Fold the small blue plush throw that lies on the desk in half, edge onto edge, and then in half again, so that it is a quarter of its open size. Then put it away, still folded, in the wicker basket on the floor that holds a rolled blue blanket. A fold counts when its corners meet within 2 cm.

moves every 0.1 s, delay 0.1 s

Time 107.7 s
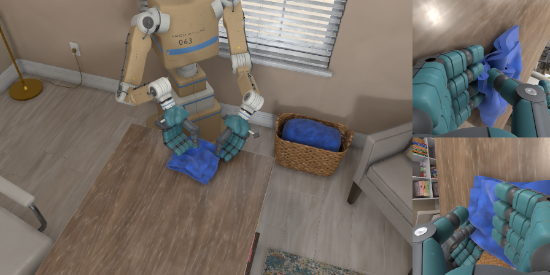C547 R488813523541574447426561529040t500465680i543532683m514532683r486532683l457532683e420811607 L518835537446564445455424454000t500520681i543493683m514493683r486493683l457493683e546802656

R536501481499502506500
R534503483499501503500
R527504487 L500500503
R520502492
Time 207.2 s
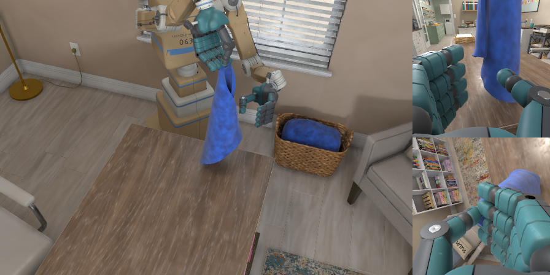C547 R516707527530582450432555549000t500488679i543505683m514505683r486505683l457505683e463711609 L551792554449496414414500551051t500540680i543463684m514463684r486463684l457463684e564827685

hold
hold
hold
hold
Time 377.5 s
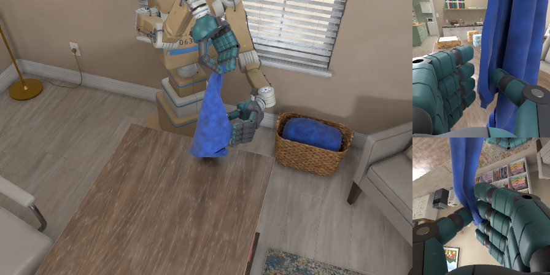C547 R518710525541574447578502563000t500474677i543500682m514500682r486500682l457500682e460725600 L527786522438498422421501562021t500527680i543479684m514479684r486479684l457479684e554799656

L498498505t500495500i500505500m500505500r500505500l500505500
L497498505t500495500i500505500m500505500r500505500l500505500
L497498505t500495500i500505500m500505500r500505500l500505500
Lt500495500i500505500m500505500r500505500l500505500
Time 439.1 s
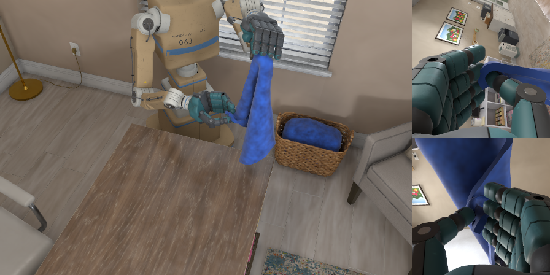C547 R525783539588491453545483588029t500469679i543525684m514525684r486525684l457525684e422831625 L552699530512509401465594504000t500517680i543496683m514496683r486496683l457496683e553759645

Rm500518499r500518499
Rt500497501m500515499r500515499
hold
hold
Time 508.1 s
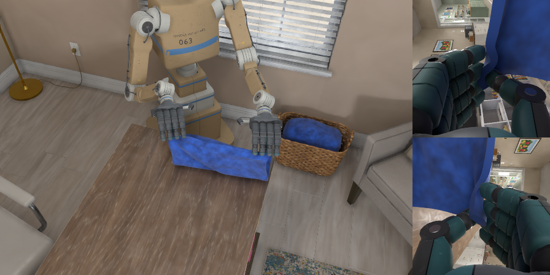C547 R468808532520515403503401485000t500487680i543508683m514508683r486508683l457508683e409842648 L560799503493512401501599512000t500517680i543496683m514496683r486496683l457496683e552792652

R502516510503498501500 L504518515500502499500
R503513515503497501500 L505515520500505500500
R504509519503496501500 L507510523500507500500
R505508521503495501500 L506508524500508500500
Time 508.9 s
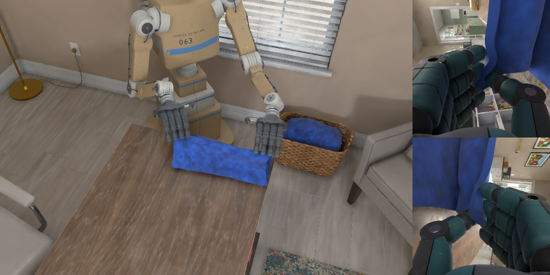C547 R472819545530524408508403478000t500487680i543508683m514508683r486508683l457508683e409846662 L565812518476513404504599512000t500517680i543496683m514496683r486496683l457496683e560807663

R505505519502495500500 L506507521500506501500
R504504516501496500500 L505505517500505500500
R502503512501497501500 L503503514499505500500
R501501507 L501500509
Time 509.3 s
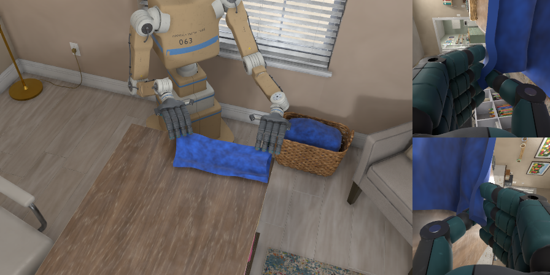C547 R474821551535526410510403476000t500487680i543508683m514508683r486508683l457508683e409847668 L567816525469512406504599512000t500517680i543496683m514496683r486496683l457496683e564810667

R501499503500499500500 L500498505
hold
hold
R500499503503499501500 L501500508504501498500
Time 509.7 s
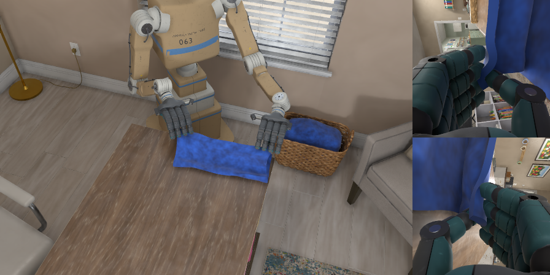C547 R474822552536526410510403476000t500487680i543508683m514508683r486508683l457508683e409847668 L567816525468512406504599511000t500517680i543496683m514496683r486496683l457496683e564810667

R501500504506499503500 L503503514508502497500
R501500504507498503500 L505505517510503497500
R501501505507498503500 L505506517510503497500
R501502505507498504500 L505507517510502496500
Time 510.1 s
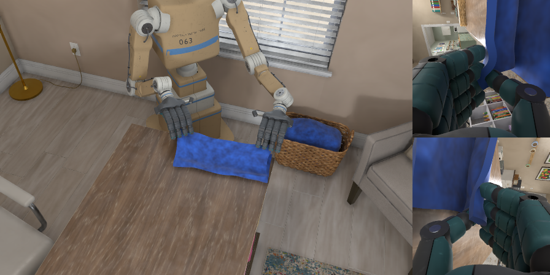C547 R474823553537536414514407467000t500487680i543508683m514508683r486508683l457508683e407846662 L569819531466526410510597524000t500517680i543496683m514496683r486496683l457496683e567812670

R501501504507498504500 L504506516510502496500
R500501504507498503500 L504505515509503497500
R500500504506499503500 L504504513508502498500
L503502508505501499500
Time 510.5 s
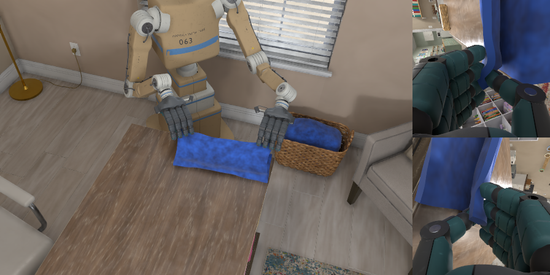C547 R475825555537546419519411459000t500487680i543508683m514508683r486508683l457508683e405844656 L571822537465539415515592536000t500517680i543496683m514496683r486496683l457496683e569812671

L501499504
hold
hold
R499496497498501499500 L498494496497499500500
R498494493496502498500 L496491489495497501500
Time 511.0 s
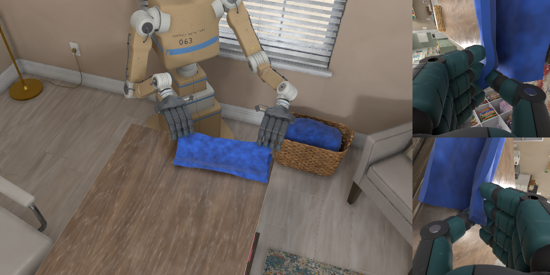C547 R475824555537546419519411458000t500487680i543508683m514508683r486508683l457508683e406844655 L571823537465540415515592537000t500517680i543496683m514496683r486496683l457496683e569811671

R496492490495503498500 L494488484493496502500
R495491487494504498500 L494486482492495502500
R495489486492505498500 L493485479490494503500
R495488485492506497500 L492483477489493503500
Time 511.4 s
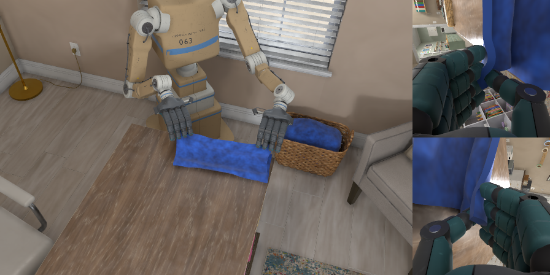C547 R473822549534539414515408464000t500487680i543508683m514508683r486508683l457508683e406844655 L568818529469530410510595528000t500517680i543496683m514496683r486496683l457496683e565810667

R494487484492506497500 L492482477490492503500
R494486484492505497500 L492480477491492502500
R495485485492505498500 L492478478493492501500
R495483485493505498500 L492475480495492501500
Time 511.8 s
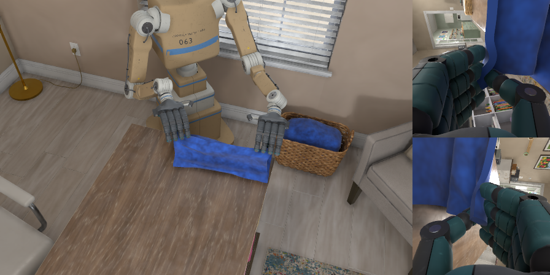C547 R471817541528528408508404474000t500487680i543508683m514508683r486508683l457508683e407843653 L565810517478515404504599515000t500517680i543496683m514496683r486496683l457496683e559805661

R495481486494505499500t500524488 L493473482497492501500
R495479487495505499500 L493472484499492500500
R496477490495504499500 L494469487500493500500
R496474492496503499500 L496467490500495500500
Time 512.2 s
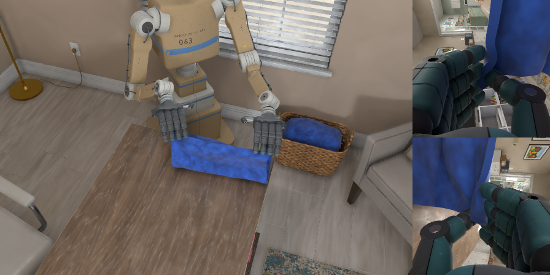C547 R469809534523520405504402481000t500487680i543508683m514508683r486508683l457508683e408841647 L561800508489512401501599512000t500517680i543496683m514496683r486496683l457496683e554796655

R497472496496502500500 L498466495
R499471500497502500500 L499467500
R500473502497501500500 L500469503
R499475502 L501473504500501499500
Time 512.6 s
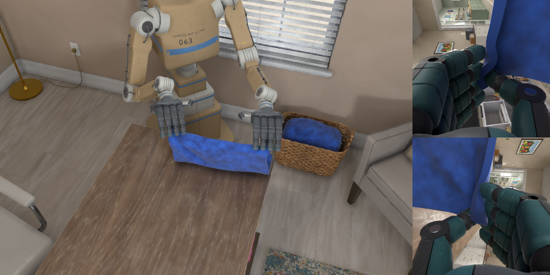C547 R468798532520515403503401486000t500487680i543508683m514508683r486508683l457508683e408838640 L560787504492512401501599512000t500517680i543496683m514496683r486496683l457496683e554790652

R499480502498500500500 L501478504
R499483503 L501482504
R499487503 L501486504500501500500
R500489502499501500500 L501487504
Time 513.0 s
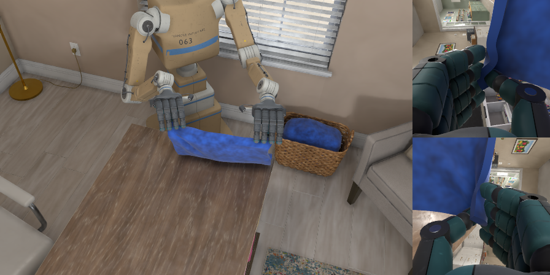C547 R468790533521513403503401488000t500487680i543508683m514508683r486508683l457508683e407835636 L560779504490513401501599512000t500517680i543496683m514496683r486496683l457496683e555787651

R500490502 L501488505
R499490503499500500500 L501489505
R499489503 L500489504
R499489502499500500500 L500489504500501500500
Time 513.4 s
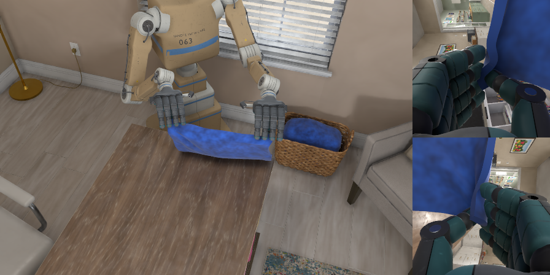C547 R468787533520512403502401489000t500487680i543508683m514508683r486508683l457508683e407834633 L560774505490512401501599512000t500517680i543496683m514496683r486496683l457496683e556785651

R500490502 L502489504
R500491503499500500500 L502490504
R499493503 L501493504
hold
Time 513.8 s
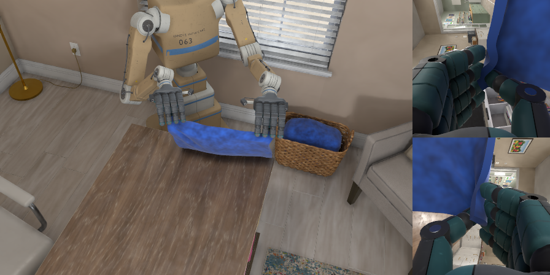C547 R468783533521510403502401490000t500487680i543508683m514508683r486508683l457508683e406833632 L560771505489513401501599513000t500517680i543496683m514496683r486496683l457496683e556783650

hold
hold
hold
hold
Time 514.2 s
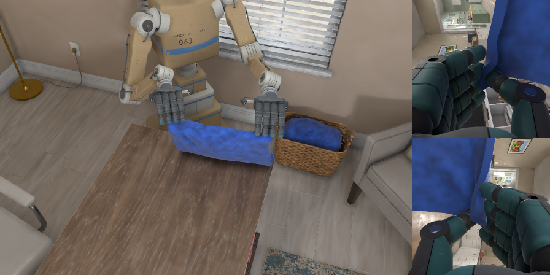C547 R468783533521510403502401490000t500487680i543508683m514508683r486508683l457508683e406833631 L560771505489513401501599513000t500517680i543496683m514496683r486496683l457496683e556783650

hold
hold
hold
hold
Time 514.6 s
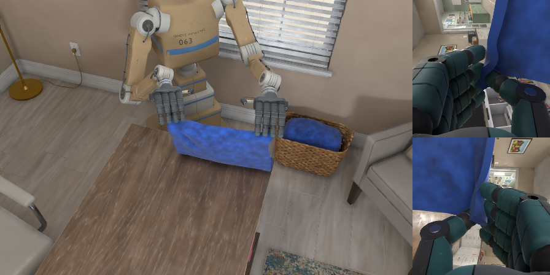C547 R468783533521510403502401490000t500487680i543508683m514508683r486508683l457508683e406833631 L560771505489513401501599512000t500517680i543496683m514496683r486496683l457496683e556783650

hold
hold
hold
hold
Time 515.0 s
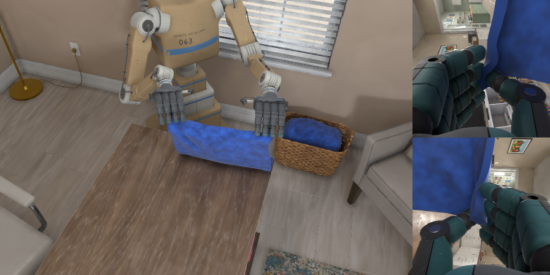C547 R468783533521510403502401490000t500487680i543508683m514508683r486508683l457508683e406833631 L560771505489513401501599512000t500517680i543496683m514496683r486496683l457496683e556783650

hold
hold
hold
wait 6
R499505500500501500500 L500505503499500500500
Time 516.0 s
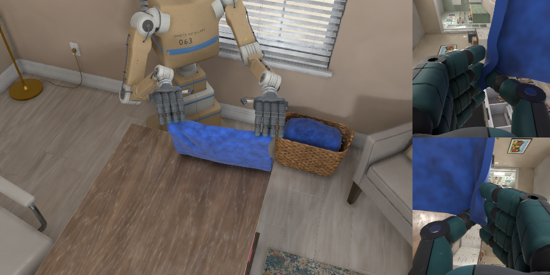C547 R468783533521510403502401490000t500487680i543508683m514508683r486508683l457508683e406833631 L560771505489513401501599512000t500517680i543496683m514496683r486496683l457496683e556783650

R498511497500502500500 L499512501498499500500
R498514496 L500517499498497500500
R498514497500502501500 L499515499498497500500
R498515497 L499516501499497500500
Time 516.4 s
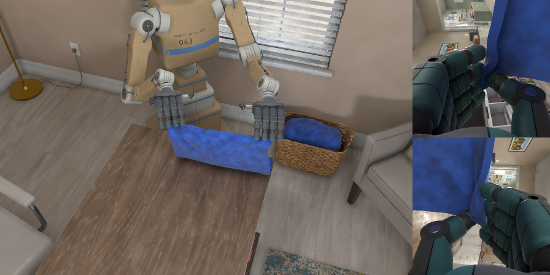C547 R467789531518510402502401490000t500487680i543508683m514508683r486508683l457508683e408835635 L560777503491510401501600510000t500517680i543496683m514496683r486496683l457496683e554785650

R498516497500502500500 L500516502499497499500
R498515498 L500517503499498499500
R498516498500502500500 L500516503499498500500
R498516498 L500516504500497500500
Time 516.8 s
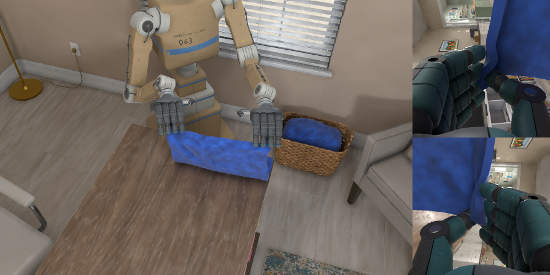C547 R467796529516510402501401490000t500487680i543508683m514508683r486508683l457508683e410838640 L560785502494509401501600508000t500517680i543496683m514496683r486496683l457496683e552787650

R498516499500502501500 L500515505500497500500
R498516500 L500516506500498500500
R499516500 L501516506500498500500
R499516500501501500500 L501516506
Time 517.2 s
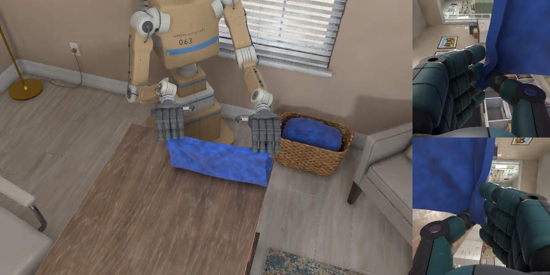C547 R467803527514510402502401490000t500487680i543508683m514508683r486508683l457508683e412841645 L559792502497508400500600508000t500517680i543496683m514496683r486496683l457496683e550789651

R499515501502501500500 L501515507
R499513502502501501500 L501513507
R499511502502500501500 L501511507
R499506502 L501505507
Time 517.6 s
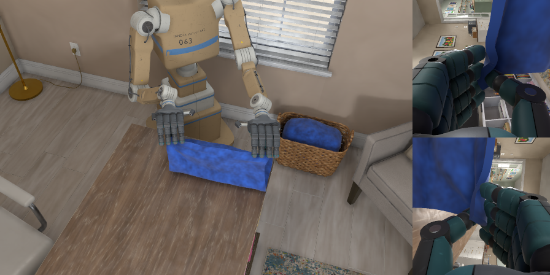C547 R467809527514513402502401487000t500487680i543508683m514508683r486508683l457508683e413842647 L560799502497508400500600508000t500517680i543496683m514496683r486496683l457496683e550790651

hold
hold
hold
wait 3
R500503506502500501500 L502502511501501499500
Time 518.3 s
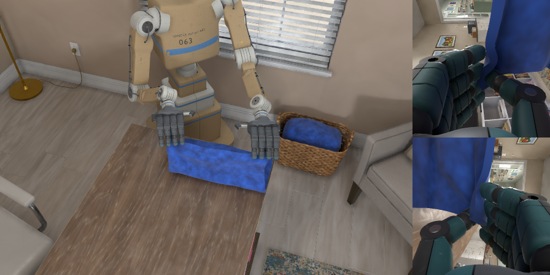C547 R466810527514514402502401487000t500487680i543508683m514508683r486508683l457508683e413842647 L559800502497509400500600509000t500517680i543496683m514496683r486496683l457496683e550789651

R502506510504498501500 L504508515503502499500
R503508513505498501500 L506513518505503500500
R503509513505498502500 L505513518505504500500
R504510513506497502500 L505514517505504499500
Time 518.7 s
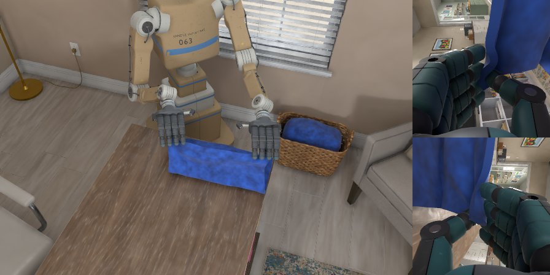C547 R468813531516519403503402481000t500487680i543508683m514508683r486508683l457508683e413843650 L561805505494514401501599514000t500517680i543496683m514496683r486496683l457496683e552796654

R504509513506496501500 L506515517505504499500
R503508514506496501500 L506515517505504500500
R503509514506496502500 L505514517506505500500
R504508515506495502500 L506513517506506499500
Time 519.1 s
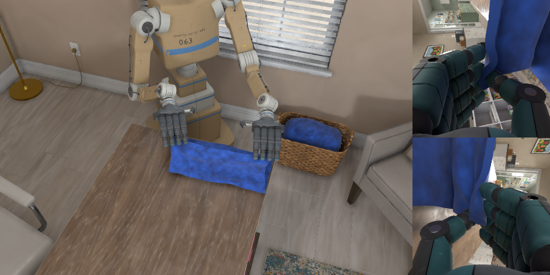C547 R470818536521527406506404473000t500487680i543508683m514508683r486508683l457508683e412844652 L563812511488522403503598521000t500517680i543496683m514496683r486496683l457496683e556800657

R504508515507495502500 L507513518506506499500
R504507515507495502500 L506513518506506499500
R504507515506494503500 L506513518506505499500
R504508515506494503500 L506511518506505498500
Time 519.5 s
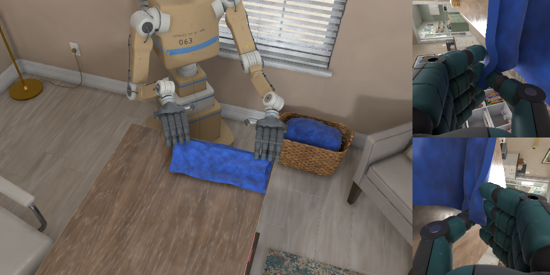C547 R472822541527537411511407465000t500487680i543508683m514508683r486508683l457508683e409843652 L566819517480530407506595530000t500517680i543496683m514496683r486496683l457496683e560803660

R505508516507494502500 L507512518506506498500
R505507516507495502500 L507511518505506499500
R505507515506495503500 L506510518505505499500
R504506514505495502500 L505508516504505499500
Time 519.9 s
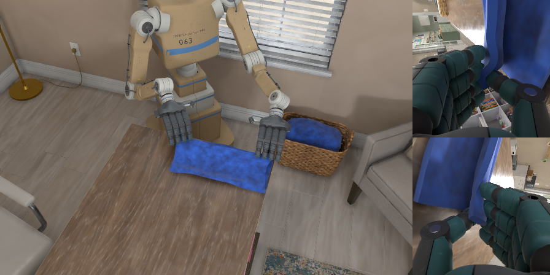C547 R474826547532545417517411458000t500487680i543508683m514508683r486508683l457508683e408843652 L568824523474538411511592537000t500517680i543496683m514496683r486496683l457496683e564804663

R503504512504496502500 L504506514504504499500
L502503509
L501500505
R500499502 L500499503500501500500
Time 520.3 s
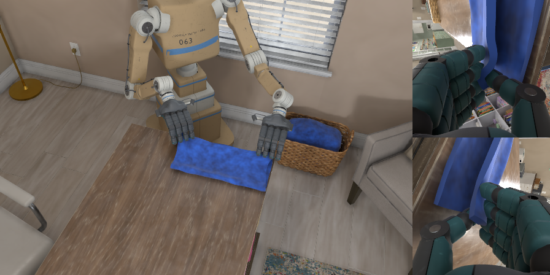C547 R475828551535550420520413455000t500487680i543508683m514508683r486508683l457508683e407843652 L570827527471542414514591540000t500517680i543496683m514496683r486496683l457496683e565805664

hold
hold
L501499504
R500502504 L501503505
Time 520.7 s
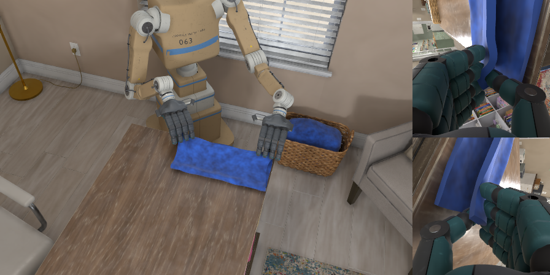C547 R476828551535550421520413455000t500487680i543508683m514508683r486508683l457508683e407843652 L570827527471542414514591540000t500517680i543496683m514496683r486496683l457496683e565804664

R501506506 L501506507
R501507506 L502508508
R501506506 L502507508
R501506506 L501506507
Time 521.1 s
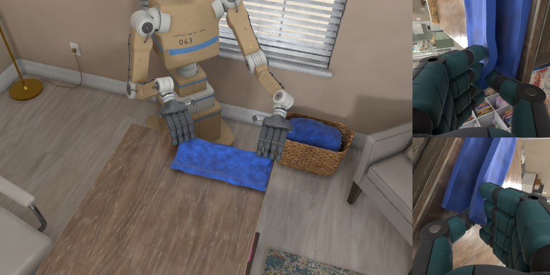C547 R476831553535550420520413455000t500487680i543508683m514508683r486508683l457508683e410845657 L571831529471542414514591540000t500517680i543496683m514496683r486496683l457496683e566807665

R501504505 L500504506
R500501503 L500502504
hold
hold
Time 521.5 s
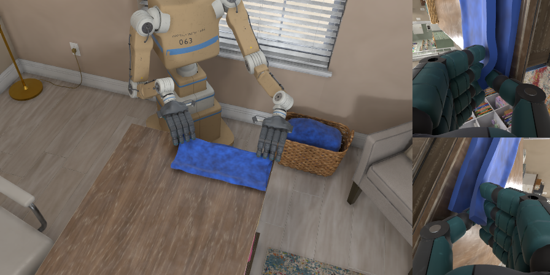C547 R476832554535550421520413455000t500487680i543508683m514508683r486508683l457508683e411846659 L571832529471542414514591540000t500517680i543496683m514496683r486496683l457496683e565808666

hold
Rt500521489i500492496m500492496r500492496l500492496 L500498503t500479490i500508496m500508496r500508496l500508496
Rt500509495i500500498m500500498r500500498l500500498 L500497503t500490495i500498498m500499498r500499498l500498498
R500496502t500495500i500509500m500509500r500509500l500509500 L500496503t500502500i500488500m500488500r500488500l500488500
R500495502t500489501i500511500m500511500r500511500l500511500 L500495503t500506501i500486500m500487500r500487500l500486500
R500494501t500487501i500510500m500510500r500510500 L500495503t500508501i500488500m500486500r500486500l500488500
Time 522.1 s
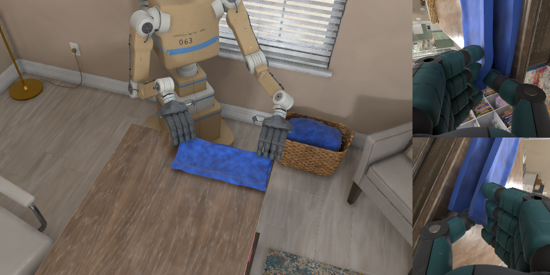C547 R476832554535550421520413455004t500485679i543515683m514515683r486515683l457515683e411846659 L571831529471542414514591540004t500517679i543487683m514487683r486487683l457487683e566808666

R500494501t500490501i500506500r500506500 L499495503t500507501i500493500r500492500l500493500
Rt500495500i500502500m500502500r500502500 L499495503m500496500r500497500
R500497502 L500496504t500501500m500499500
R498497508 L502497509
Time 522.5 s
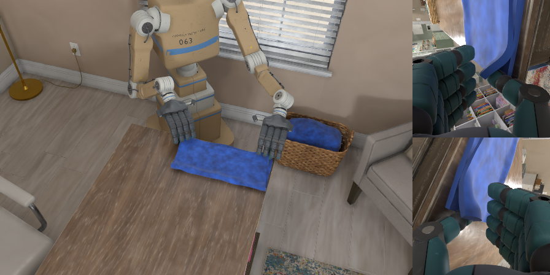C547 R476831554535550421520413454018t500477680i543520683m514520683r486520683l457520683e410845658 L571830530471542414514591540018t500523680i543480683m514480683r486480683l457480683e566808666

R495498515 L503498516
R494498519 L504499520
R494498519 L505498520
R494496518 L505496519
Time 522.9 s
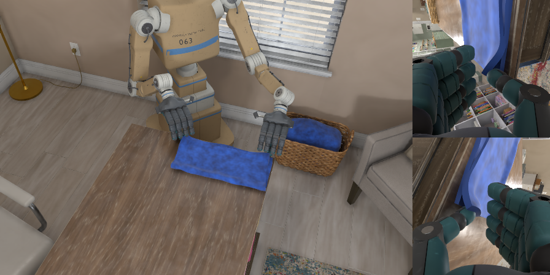C547 R474830561535550420520413455018t500476680i543520683m514520683r486520683l457520683e409847665 L573830537471542414514591540018t500523680i543480683m514480683r486480683l457480683e567814672

R494494518 L504493519
R494490517t500501500 L504489517
R495487515 L504487515
R496488512 L503487513
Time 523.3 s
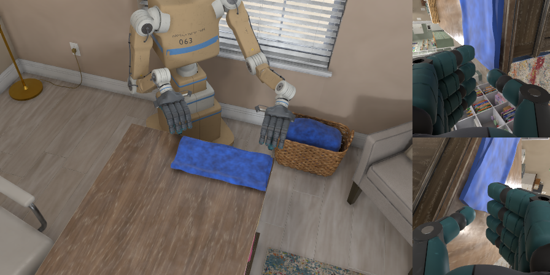C547 R471827568535550420520413455018t500477680i543520683m514520683r486520683l457520683e409847669 L575827544471542414514591540018t500523680i543480683m514480683r486480683l457480683e570818678

R497490510 L502489510
R498493506 L501493506
hold
hold
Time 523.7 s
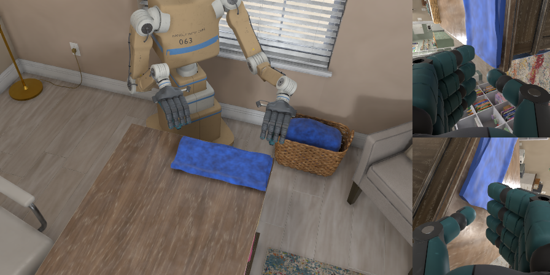C547 R470824570535550421520413455017t500477680i543520683m514520683r486520683l457520683e408847668 L576824546471542414514591540018t500523680i543480683m514480683r486480683l457480683e571819679

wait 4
L499498501
hold
hold
hold
R504495495502498503500t500493500i500506500m500506500r500506500l500506500 L493500504502502499500t500506500i500494500m500494500r500494500l500494500
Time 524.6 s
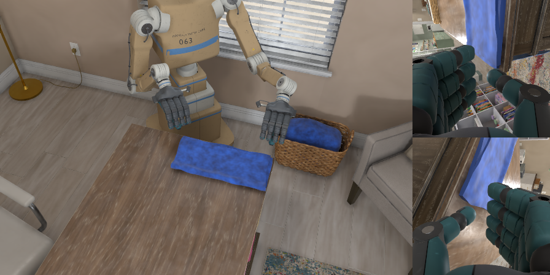C547 R470824570535550421521413455017t500477680i543520683m514520683r486520683l457520683e408847668 L576824546471542414514591540018t500523680i543480683m514480683r486480683l457480683e571819679

R509492489504495506500t500488500i500512500m500512500r500512500l500512500 L485502506503505498500t500512500i500488500m500488500r500488500l500488500
R512489484505493508500t500483500i500517500m500517500r500517500l500517500 L479503506504507498500t500517500i500483500m500483500r500483500l500483500
R513488482506492510500t500480500i500518500m500518500r500518500l500518500 L477505508506508498500t500520500i500482500m500482500r500482500l500482500
R514486481506491510500t500479500i500519500m500519500r500519500l500519500 L475505509506509498500t500521500i500481500m500481500r500481500l500481500
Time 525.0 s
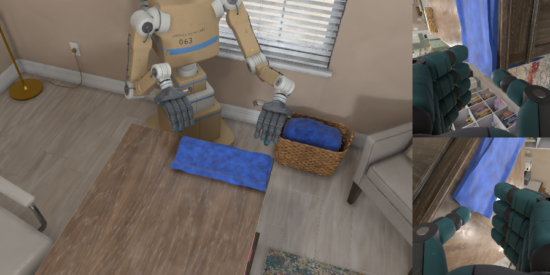C547 R475821563535559428535420451046t500464680i543536683m514536683r486536683l457536683e407841646 L567826549465549420521587544046t500536680i543464683m514464683r486464683l457464683e568819678

R515487481506491510500t500483500i500514500m500514500r500514500l500514500 L475505509505509498500t500521500i500481500m500481500r500481500l500481500
R515488481507491510500 L476505508505509497500t500518500i500485500m500485500r500485500l500485500
R515488482507491511500 L477505507506509497500
R515490481506491511500 L479506505505508498500
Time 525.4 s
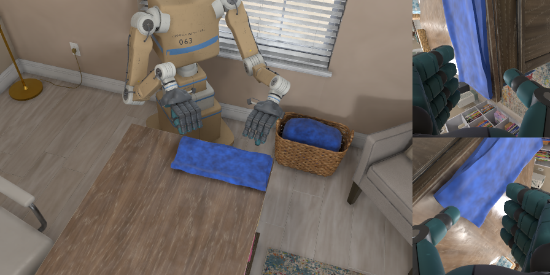C547 R481817555534572439553432450074t500449680i543549683m514549683r486549683l457549683e413830625 L557830552457556430531583548084t500556681i543445683m514445683r486445683l457445683e565819675

R516494481506491510500 L482505503504507498500
R517497482507491509500 L485506500504506498500
R517498482507491509500 L488505498504505498500
R517500482507491510500 L489506498503505498500
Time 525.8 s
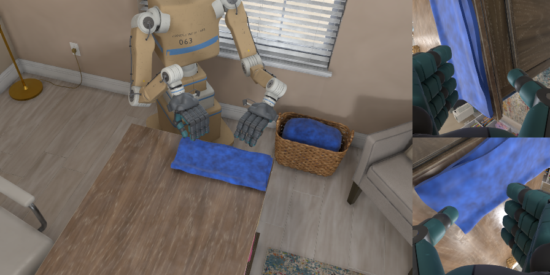C547 R488817546530583453570447452076t500447680i543549683m514549683r486549683l457549683e424820614 L550833552453562437538579549089t500559680i543444683m514444683r486444683l457444683e562816671

R517500482507491510500 L489506498502505498500
R517500482506491509500 L490506497502505498500
R517501482506491509500 L490505497503504498500
R517501482506492510500 L489505497503504498500
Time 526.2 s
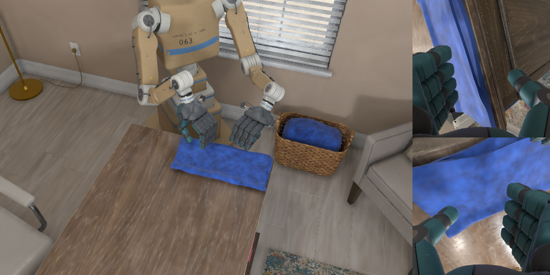C547 R496819537523591467583464458076t500447680i543549683m514549683r486549683l457549683e437810606 L545837550451566443544575549089t500559680i543444683m514444683r486444683l457444683e559812667

R518501481506492510500 L489506497502504498500
R518503481507492509500 L489506496502504499500
R518505481507493508500 L489505496502503499500
R517506482506494507500 L490504495501502499500
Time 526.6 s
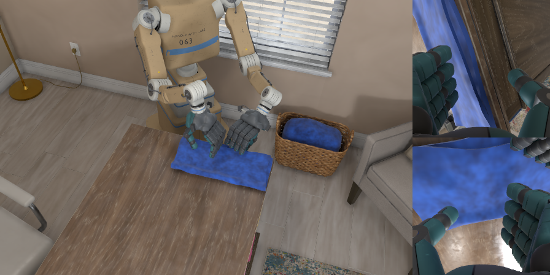C547 R503821528513597481592481465076t500447680i543549683m514549683r486549683l457549683e451794600 L540840547449569448548573549089t500559680i543444683m514444683r486444683l457444683e557808663

R516506485505496506500 L491504495
R513506488504497504500 L492502496
R509505492503498502500 L493500498
R504502497 L496499500500500499500
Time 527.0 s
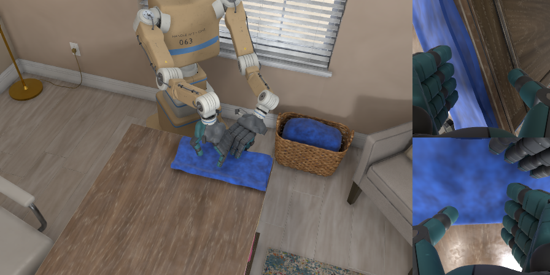C547 R509825521506599491595491469076t500447680i543549683m514549683r486549683l457549683e462775598 L536843545449569449549572549089t500559680i543444683m514444683r486444683l457444683e555806660

hold
R499499502498501500500
R499499503 L500498502
R499499504 L500498502
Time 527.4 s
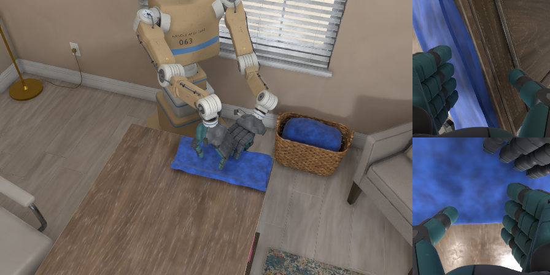C547 R510825521506599490595491469076t500447680i543549683m514549683r486549683l457549683e463774598 L536843544449570449550572549089t500559680i543444683m514444683r486444683l457444683e554805660

hold
hold
L500502503
L500507503
